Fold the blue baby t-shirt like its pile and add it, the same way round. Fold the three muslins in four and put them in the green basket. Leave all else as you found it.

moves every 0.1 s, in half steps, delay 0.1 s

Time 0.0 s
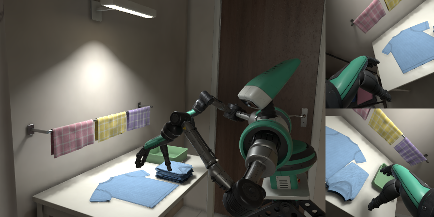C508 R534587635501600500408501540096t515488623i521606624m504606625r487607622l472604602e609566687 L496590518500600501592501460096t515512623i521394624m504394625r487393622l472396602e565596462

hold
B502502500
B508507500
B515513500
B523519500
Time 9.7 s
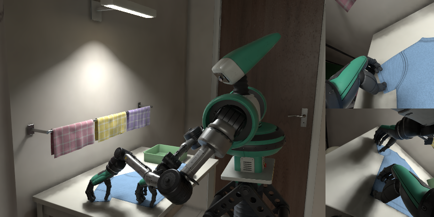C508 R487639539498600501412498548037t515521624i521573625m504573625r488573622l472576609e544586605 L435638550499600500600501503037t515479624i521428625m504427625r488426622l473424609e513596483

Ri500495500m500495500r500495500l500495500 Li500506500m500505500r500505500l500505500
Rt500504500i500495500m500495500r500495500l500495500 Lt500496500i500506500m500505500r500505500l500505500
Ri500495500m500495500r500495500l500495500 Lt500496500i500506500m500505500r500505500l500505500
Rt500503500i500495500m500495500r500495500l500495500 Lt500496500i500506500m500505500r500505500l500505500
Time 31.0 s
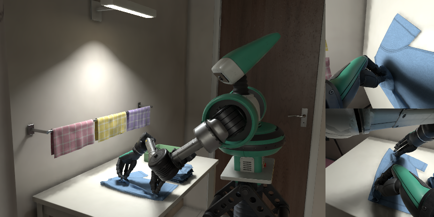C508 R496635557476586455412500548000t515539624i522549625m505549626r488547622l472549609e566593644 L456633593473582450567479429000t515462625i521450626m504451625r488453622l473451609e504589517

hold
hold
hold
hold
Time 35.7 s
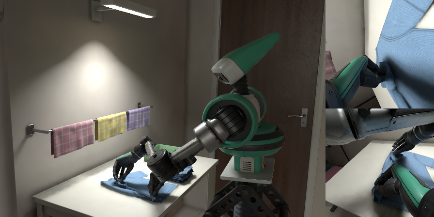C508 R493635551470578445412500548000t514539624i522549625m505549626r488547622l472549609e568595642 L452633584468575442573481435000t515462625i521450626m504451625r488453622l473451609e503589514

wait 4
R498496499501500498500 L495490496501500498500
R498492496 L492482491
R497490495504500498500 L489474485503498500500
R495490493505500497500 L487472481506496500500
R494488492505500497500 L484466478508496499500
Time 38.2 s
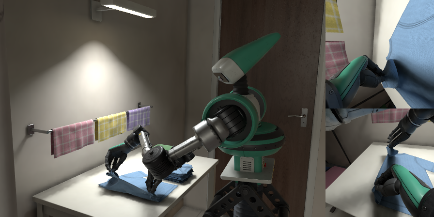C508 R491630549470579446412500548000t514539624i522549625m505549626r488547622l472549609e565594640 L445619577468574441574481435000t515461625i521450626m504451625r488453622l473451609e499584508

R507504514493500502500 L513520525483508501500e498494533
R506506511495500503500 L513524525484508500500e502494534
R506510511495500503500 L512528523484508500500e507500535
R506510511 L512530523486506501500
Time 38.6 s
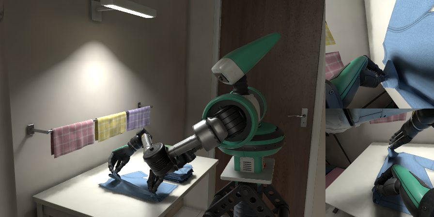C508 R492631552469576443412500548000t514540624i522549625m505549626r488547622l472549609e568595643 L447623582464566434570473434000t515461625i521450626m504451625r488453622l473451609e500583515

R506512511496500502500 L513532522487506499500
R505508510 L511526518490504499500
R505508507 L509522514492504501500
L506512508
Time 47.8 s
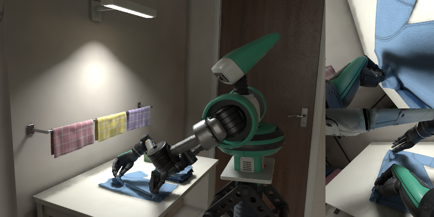C508 R494634554468574441412500548000t514540624i522549625m505549626r488547622l472549609e572595646 L450630587461558429567465434000t513460624i522450626m504449625r488453622l473451609e503584524

hold
hold
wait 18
R502500501t506538479i497479489r500501500l500501500
R502500504t504525488i498490495m499496496r499507500l499506501
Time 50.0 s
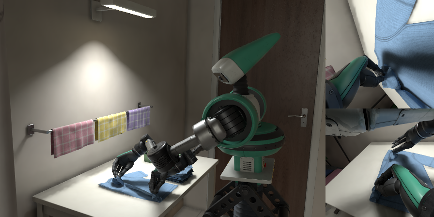C508 R494634555468574441412500548000t514540624i522549625m505549626r488547622l472549609e572595646 L450630587461558429567465434000t514460625i522450626m508449626r488453622l473451609e503584524

R505500507t501501498i499508500m499510499r500513501l498515501e502494510
R505498510t501485500i500518501m499518499r499520500l499521500e504492511
R507500514t501481501i500518501m500517500r501515500l501515499e505492512
R508500515503500497500i500515499m500512500r501508499
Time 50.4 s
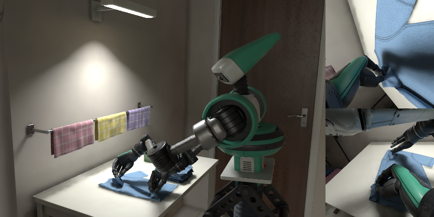C508 R495634557468574441412500548021t515529624i521565626m504565625r487566622l471569610e573594648 L450630587461558429567465434000t514460625i522450626m508449626r488453622l473451609e503584524

R510500519505500497500t500494500i500505499r501505499l501504499
R511496520508500497500t500499500m500501500r500503500
R516494524512500495500
R519488527516500490500
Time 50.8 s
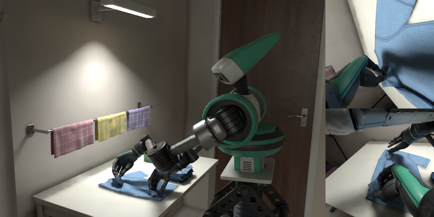C508 R497633560469577444412500548032t515523624i521570625m504570625r488570622l472572609e574593650 L450630587461558429567465434000t514460625i522450626m508449626r488453622l473451609e503584524

R522478530520500489500
R525468530523500488500
R524462524525500487500e475474507 L500500500
R520462517525500487500e467474501
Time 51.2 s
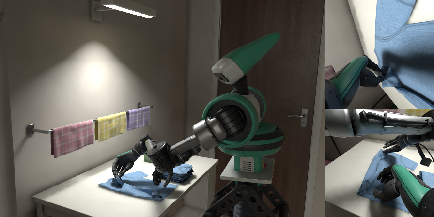C508 R503628568477588458412500548032t515523624i521570625m504570625r488571622l472573609e572588653 L450630587461558429567465434000t514460625i522450626m508449626r488453622l473451609e503584524

R512476508516498490500
hold
hold
R502498501
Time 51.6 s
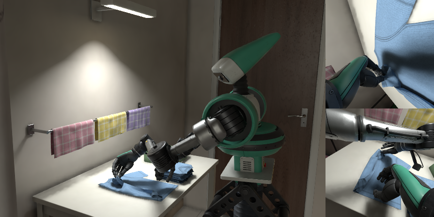C508 R505625569481591464412500547032t515523624i521570625m504570625r488571622l472573609e569586653 L450630587461558429567465434000t514460625i522450626m508449626r488453622l473451609e503584524

hold
Lt506461478i496523488
R503496503503500500500 L502500504495500503500t504472486i498514493m496506496r499495500l498495501
R506492505 L505502510490500505500t501497497i499495499m497493499r499487501l498489501
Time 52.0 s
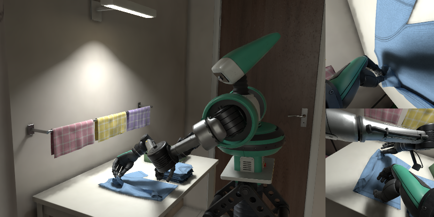C508 R505625569481592465412500547032t515523624i521570625m504570625r488571622l472573609e569585653 L450630587460557428567465435000t514460624i524450625m507448626r487452622l472450609e503584525

R509488508504500498500 L510500516490502502500t501515500i499483501m498486500r499479500l499479500
R511486509505500497500 L513500519491504498500t501519501i496480501m499487499r500483500l501482500
R512484511505500497500 L513498525495504496500t500518501i498483500m499487500r501489499l501490499
R512482513505500497500 L513498525501502493500t500507500i498493499m499493500l501496499
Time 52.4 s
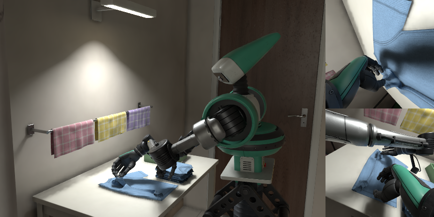C508 R507622571482593468412500547032t515523624i521570625m504570625r488571622l472573609e569584654 L452630591459553425566461436028t515475624i522431626m504433625r487431622l472429610e505583530

R514480515507500495500 L515496526509502492500i499499499m500497500
R514480515508500497500 L513494525516500490500i500501500
R512480516510500495500 L513488525522500490500t500499500
R513480519510500495500 L513484522523500488500
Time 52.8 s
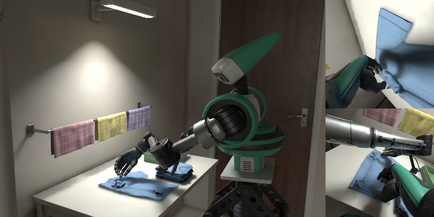C508 R510618575485595473412499547032t515523624i521570625m504570625r488571622l472573609e568582656 L455629597462562432563463432032t515477624i521430625m504430625r487429621l472428609e505583531

R511480520510500495500 L509482514519500490500
R513480522510500495500 L505484507514500491500
R512480523508500494500 L503482503512500492500
R510480525510500495500e497480513 L503480503515500492500
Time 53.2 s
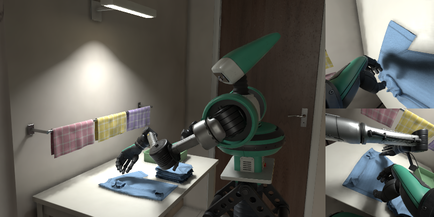C508 R512614579488597479412500547032t515523624i521570625m504570625r488571622l472573609e568580657 L457627599466571439561466428031t515476624i521430625m504430625r487429621l472428609e505583529

R509480526510500495500 L503476500516500490500
R509480526510500495500 L503472497518500492500
R506480527510500495500 L504468495521498492500e489498470
R506482527510500495500 L505468491522498490500
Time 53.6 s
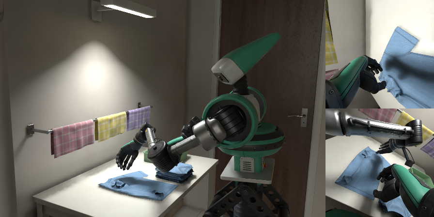C508 R514610586492599486412500547032t515523624i521570625m504570625r488571622l472573609e569576660 L458621600472582450558473423031t515476624i521430625m504430625r487429621l472428609e502584523

R506482527510500495500 L502466483522498490500
R505484525510500495500 L501468474522498490500
R502484525510500495500 L499468467522496490500
R503486524508500494500 L499468462520494489500
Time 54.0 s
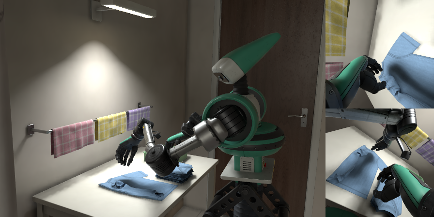C508 R516607591495600493412499547032t515523624i521570625m504570625r488571622l472573609e569573662 L458614595479591464558482421031t515476624i521430625m504430625r487429621l472428609e501585513

R503488524507500495500 L497470458519494490500
R503490524508500497500 L497472455518494492500
R500490521507500498500 L495474454517494493500
R500490518505500497500 L497476455515494492500
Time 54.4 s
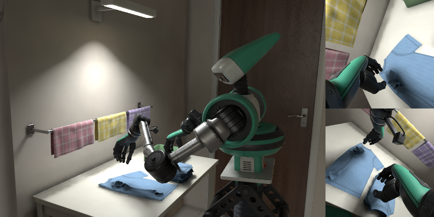C508 R516604596498600498412500547032t515523624i521570625m504570625r488571622l472573609e571570664 L458609587486596476560489421031t515476624i521430625m504430625r487429621l472428609e501587502

R500492516505502497500 L496480459514494493500
R500494516 L496486468510494495500
L497492482
L500496494
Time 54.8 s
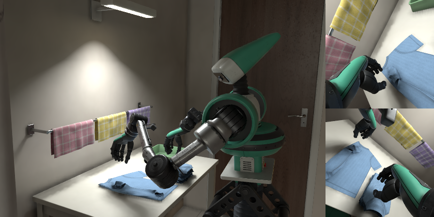C508 R516603599500600500412500548032t515523624i521570625m504570625r488571622l472573609e571569665 L457606580490598482563493423031t515476624i521430625m504430625r487429621l472428609e502588496

L500498500500500500500
hold
hold
L500500497504506498500
L497500495508512497500
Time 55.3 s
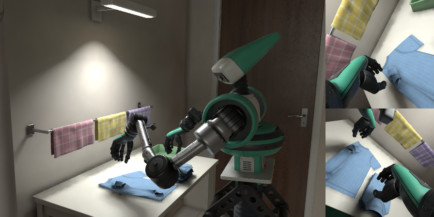C508 R516603599500600500412500548032t515523624i521570625m504570625r488571622l472573609e572569665 L457605580490598483563493423031t515476624i521430625m504430625r487429621l472428609e503588495

L494502492512518495500
L491504492512520495500
L491506489514522493500
L491508489515524492500
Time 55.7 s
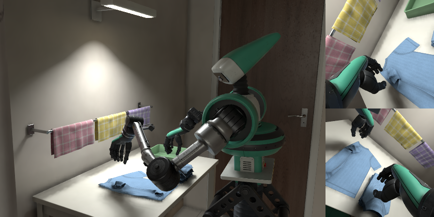C508 R516603599500600500412500548032t515523624i521570625m504570625r488571622l472573609e571569665 L456606579491599491553497415031t515476624i521430625m504430625r487429621l472428609e504589491

L491510489517528493500
L489512491517530493500
L489514491518532492500
L488516489519532493500
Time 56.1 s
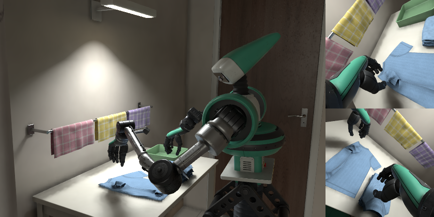C508 R516603599500600500412500548032t515523624i521570625m504570625r488571622l472573609e572569665 L454608577497600505533505406031t515476624i521430625m504430625r487429621l472428609e506589486

L489520491519532493500
L489524491518534492500
L491524492518536492500
L490524494519536493500
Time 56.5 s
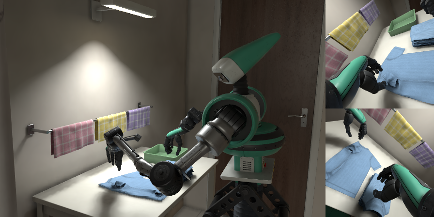C508 R516603599500600500412500548032t515523624i521570625m504570625r488571622l472573609e571569665 L452612576505598518510517402031t515476624i521430625m504430625r487429621l472428609e506590487

L491524495517534493500
L493526496515534495500
L494526498515532498500
L495530496518530500500
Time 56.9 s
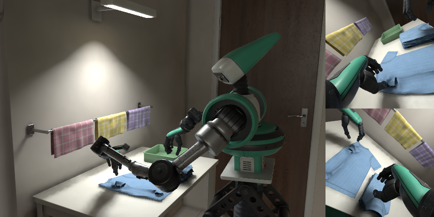C508 R516603599500600500412500548032t515523624i521570625m504570625r488571622l472573609e571569665 L450617575514595526490528405031t515476624i521430625m504430625r487429621l472428609e504590492

L495530496520526501500
L495532496519524503500
L497528497516522503500
L498528499516520503500
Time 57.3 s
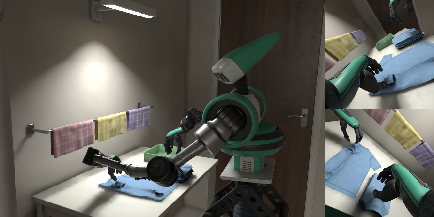C508 R516603599500600500412500548032t515523624i521570625m504570625r488571622l472573609e571569665 L449623575519591536471540413031t515476624i521430625m504430625r487429621l472428609e503589499

L497526500513518503500
L498520499510514504500
L498512499506508502500
L501504498
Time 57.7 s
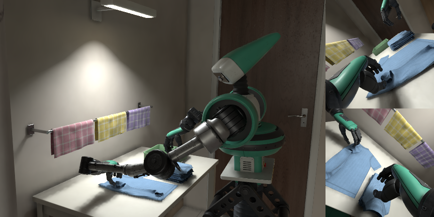C508 R516603599500600500412500548032t515523624i521570625m504570625r488571622l472573609e571569665 L449628575522588542460548422031t515476624i521430625m504430625r487429621l472428609e500585506

hold
hold
L499506502
L499514502
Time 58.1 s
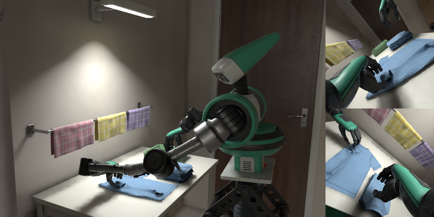C508 R516603599500600500412500548032t515523624i521570625m504570625r488571622l472573609e571569665 L449629575522587543458549423031t515476624i521430625m504430625r487429621l472428609e500584507

L499516504
L500516506
L502512510
L505508512
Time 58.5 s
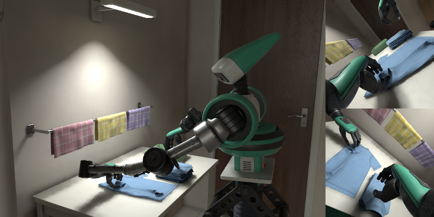C508 R516603599500600500412500548032t515523624i521570625m504570625r488571622l472573609e571569665 L449632576523587543458548423031t515476624i521430625m504430625r487429621l472428609e499583510

L505502512
L506500511
hold
hold
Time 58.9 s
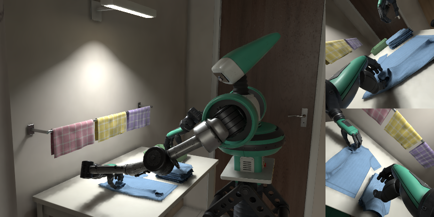C508 R516603599500600500412500548032t515523624i521570625m504570625r488571622l472573609e571569665 L450633578522588543458548423031t515476624i521430625m504430625r487429621l472428609e500584510

hold
L500500500t500496500i500505500m500504500r500505500l500505500
hold
L502500501t500496500i500505500m500504500r500505500l500505500
Lt500496500i500505500m500504500r500505500l500505500
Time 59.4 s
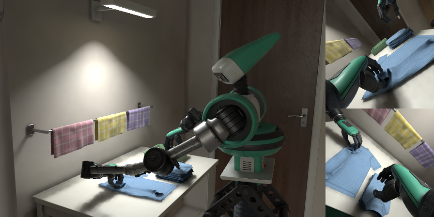C508 R516603599500600500412500548032t515523624i521570625m504570625r488571622l472573609e571569665 L450633578522587543458548423024t515473624i521434625m504433625r487434621l472432609e500584510

Li500505500m500504500r500505500l500505500
Lt500497500i500505500m500504500r500505500l500505500
Lt500497500i500505500m500504500r500505500l500505500
Lt500496500i500505500m500504500r500505500l500505500
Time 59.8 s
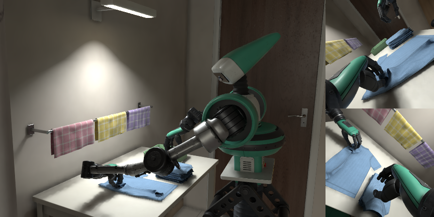C508 R516603599500600500412500548032t515523624i521570625m504570625r488571622l472573609e571569665 L450633579522587543458548423016t515470624i521439626m504438625r487439622l472437609e500584510

Lt499496500i500506500m500504500r500505500l501505500
Lt499496500i500506500m500504500r500505500l501505500
Lt500496500i500506499m500504500r500505500l500505500
Lt500496500i500506499m500504500r500505500l500505500
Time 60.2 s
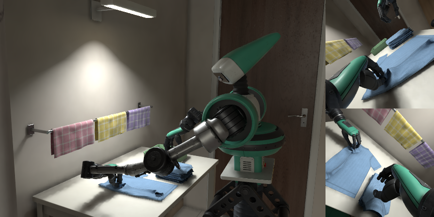C508 R516603599500600500412500548032t515523624i521570625m504570625r488571622l472573609e571569665 L450633579522587543458548423004t515465624i521447626m504443625r487446622l473444609e500584510

Lt500495500i500505499m500505500r500505500l500505500
Lt500495500m500505500r500505500l500504500
Lt500494500m500505500
Lt500492500m500505500
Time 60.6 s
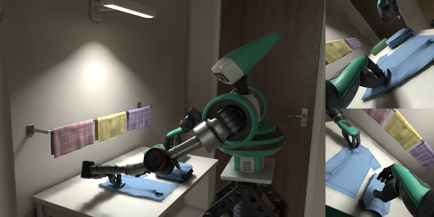C508 R516603599500600500412500548032t515523624i521570625m504570625r488571622l472573609e571569665 L450633579522587543458548423000t515463625i522450626m504448626r487451622l472450609e500584510

Li499502499m500503499
Lt502481493i498510496m500506497
Lt504464484i497519491m501512494
Lt507455476i497525488m502516492
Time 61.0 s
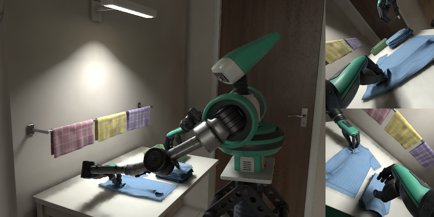C508 R516603599500600500412500548032t515523624i521570625m504570625r488571622l472573609e571569665 L450633579522587543458548423000t514460626i521449626m504448627r487453622l472451609e500584510

hold
L500500500
Lt507461478
L502500501
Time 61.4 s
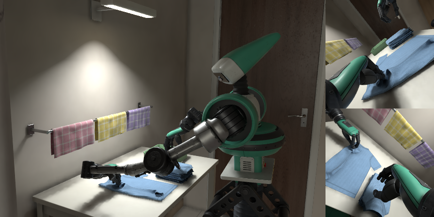C508 R516603599500600500412500548032t515523624i521570625m504570625r488571622l472573609e571569665 L450633579522587543458548423000t513451623i522454624m501448628r487453622l472451609e500584510

L502502501
hold
hold
L502500501
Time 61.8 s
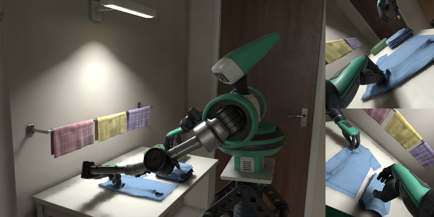C508 R516603599500600500412500548032t515523624i521570625m504570625r488571622l472573609e571569665 L450633579522587543458548423000t513450623i522454624m501447628r487453622l472451609e500584510

hold
L502502501
hold
hold
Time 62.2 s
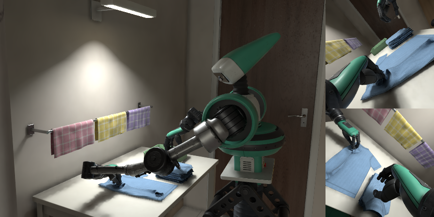C508 R516603599500600500412500548032t515523624i521570625m504570625r488571622l472573609e571569665 L450634579522587543458548423000t513450623i522454624m501447628r487453622l472451609e500584511

L500500500
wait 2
L497490497496500502500
L495480493493500502500
L495472490490500505500
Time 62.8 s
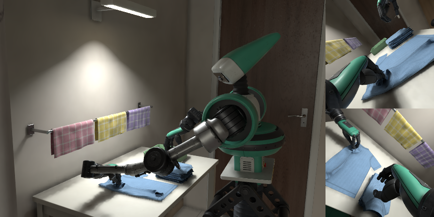C508 R516603599500600500412500548032t515523624i521570625m504570625r488571622l472573609e571569665 L450633579522588541458547422000t513450623i522454624m501447628r487453622l472451609e500584510

L496468489489500506500
L493464486489500506500
L493464486488500505500
L491466486486500507500
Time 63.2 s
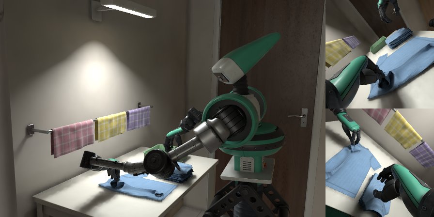C508 R516603599500600500412500548032t515523624i521570625m504570625r488571622l472573609e571569665 L448625575518593533456538418000t513450623i522454624m501447628r487453622l472451609e500585505

L492466488485502508500
L491468486484500510500
L493470486485500508500
L493474486485500508500
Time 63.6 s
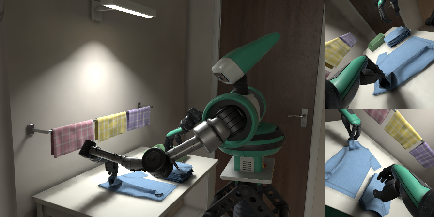C508 R516603599500600500412500548032t515523624i521570625m504570625r488571622l472573609e571569665 L446619572512597523454525415000t513450623i522454624m500447628r487453622l472451609e498582502

L494476489486500507500
L494480492486500507500
L494484492488500505500
L497488492490500505500
